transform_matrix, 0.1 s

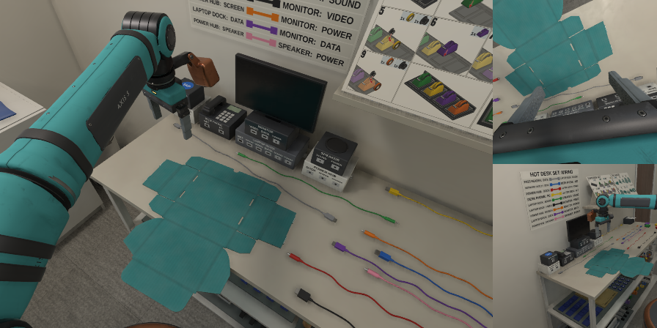R 533 292 1098, 3 0 -100, 0 100 0, 110. Camera 226 -213 1555, 53 43 -73, 66 -76 3
matrix: -1.000 -0.005 0.030 0.533 -0.005 1.000 -0.003 0.292 -0.030 -0.003 -1.000 1.098; gripper: 0.110

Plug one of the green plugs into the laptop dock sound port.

matrix: -0.978 -0.026 0.209 0.526 -0.025 1.000 0.006 0.279 -0.209 0.001 -0.978 1.090; gripper: 0.070
